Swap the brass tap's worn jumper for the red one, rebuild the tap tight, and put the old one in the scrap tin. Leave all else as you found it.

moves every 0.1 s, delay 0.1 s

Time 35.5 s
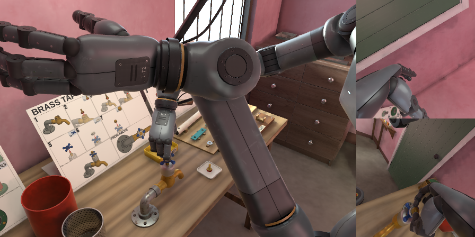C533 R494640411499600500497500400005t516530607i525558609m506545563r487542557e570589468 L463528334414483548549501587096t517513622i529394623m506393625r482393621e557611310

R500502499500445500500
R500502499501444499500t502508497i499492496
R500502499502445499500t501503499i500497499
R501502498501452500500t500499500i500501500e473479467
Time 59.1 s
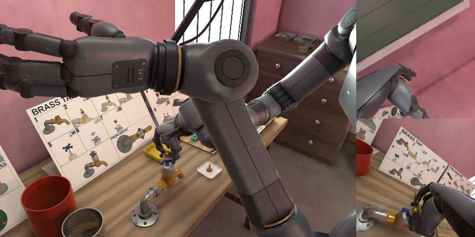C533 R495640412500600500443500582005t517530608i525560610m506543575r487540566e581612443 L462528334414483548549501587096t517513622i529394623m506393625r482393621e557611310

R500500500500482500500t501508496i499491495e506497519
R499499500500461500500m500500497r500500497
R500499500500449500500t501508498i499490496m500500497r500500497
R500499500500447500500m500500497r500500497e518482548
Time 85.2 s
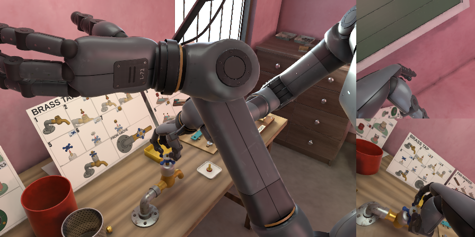C533 R494640412499600499437501578008t517529608i525563609m506544575r487540567e581609451 L462528333414483548549501587096t517513622i529394623m506393625r482393621e557612310

Rt500501500i500495500
Rt500502500i500495500
R501500501t500503500i500495500 L501499502
Rt500504500i500495500 L500500500
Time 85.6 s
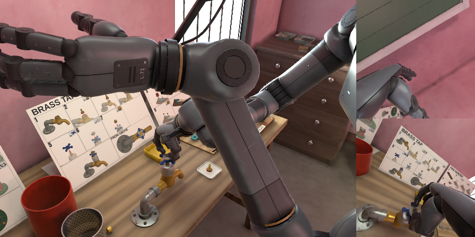C533 R495640412500600500443500582003t518531608i525557609m506544575r487540567e579610446 L462528334414483548549501587096t517513622i529394623m506393625r482393621e557612310

Rt500504500i500495500
Rt500504500i500496500
Rt500504500i500499500
Rt500504500
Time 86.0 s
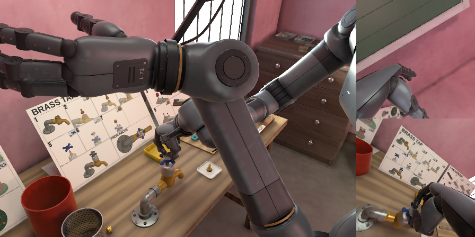C533 R494640412500600500443500582000t518536608i524553610m506544575r487540567e579610446 L462528334414483548549501587096t517513622i529394623m506393625r482393621e557612311

Rt500505500
Rt500503498i500496498m500500499r500500499
Ri499494497m500500498r500500498
Rt500504497i499493496m500500497r500500497
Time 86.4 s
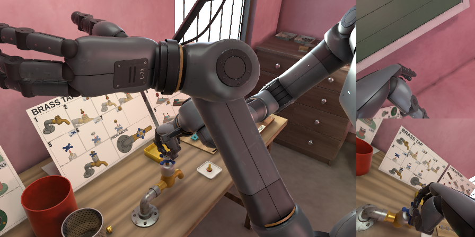C533 R495640412500600500443500582000t517538608i524552609m506544574r487540566e579610446 L462528334414483548549501587096t517513622i529394623m506393625r482393621e557612310

Rt501503498i500495497m500500497
Ri500498499r500500498
R499500500500485500500t501503499i500498499
R498499501500463500500i500497499
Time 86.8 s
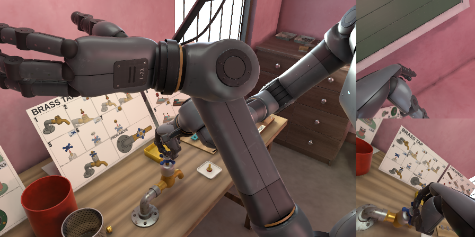C533 R494640412500600500436500577000t517539607i524550608m506544571r487540563e580609449 L462528333414483548549501587096t517513622i529394623m506393625r482393621e557612310

R499499501500450500500t501504498m500500499e519487548
R500499501499448501500t501505498i500496498m500500498r500501499
R500499500499447501500t501506498i500495497
R499499498499447500500r500501498e509471539
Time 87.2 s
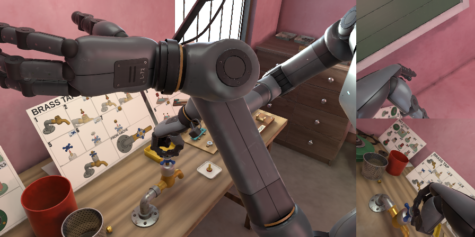C533 R494640412500600501403500522000t517539607i524549608m506544570r487541563e585605463 L462528334414483549549501587096t517513622i529394623m506393625r482393621e557612310

R498499497499447500500t501507497i499494496m500500499
R498499498499447501500m500500499
R499499499499447501500t502508497i500493496m500500498r500500499
R500499499499449500500t502508496i499493495r500500499 L500500500
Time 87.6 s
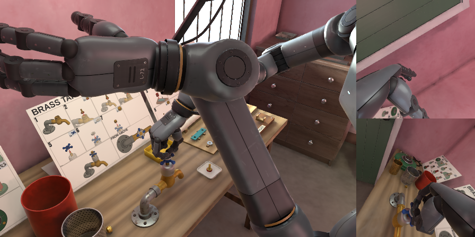C533 R493640411500600501421501438000t517540607i524549608m506544569r487542561e583587479 L462528334414483549549501587096t517513622i529394623m506393625r482393621e557612310

R500500499499450500500t502508496i499492495r500500499
R500500498499450500500t502509495i499491494m500500499r500500499
R500498497499461500500m500500499r500500499
R500498497498480500500t503510495i499491494m500500499
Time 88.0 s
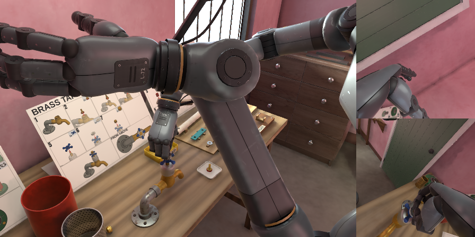C533 R493640411500600501472501404000t516541606i524549608m506544567r487542560e575580479 L462528334414483548549501587096t517513622i529394623m506393625r482393621e558612310

Ri499490494m500500499r500501499
Rt503511494i499490493m500500499r500501499
Ri499489493m500500498r500501499
Rt503511495i499491494r500500499
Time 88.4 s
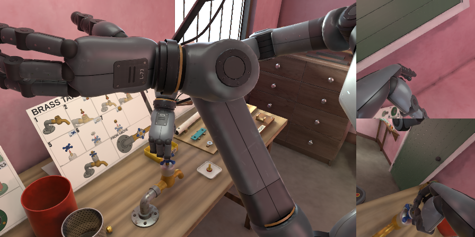C533 R494640410500600499482499402000t516541606i524548608m506544566r487543559e572579476 L463528334414483548549501587096t517513622i529394623m506393625r482393621e557612310

R499500500
Rt503509495i499492494
R500498500t503508496i499493495m500500501
R501497500501500500500r500500501
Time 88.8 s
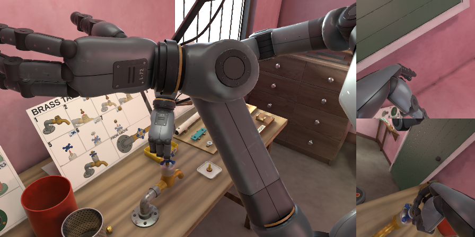C533 R493640410500600499482499402000t515542606i524548608m506544565r487542558e572579476 L462528334414483548549501587096t517513622i529394623m506393625r482393621e557612310

R500496500t503509495i499492494
R500496500
R500496500
Rt504510495
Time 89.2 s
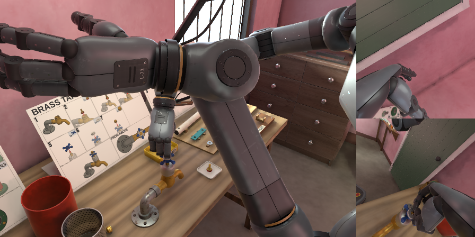C533 R493638410500600500482500402000t515542606i524549608m506544566r487542559e572579477 L462528334414483548549501587096t517513622i529394623m506393625r482393621e558612310

Ri500491494
Rr500500499
hold
Ri499492494
hold
hold
Ri499491494
hold
R500500500
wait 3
R500501500t503508496i499493495r500500501
R500503500t502500499i500501498m500500503r500499503
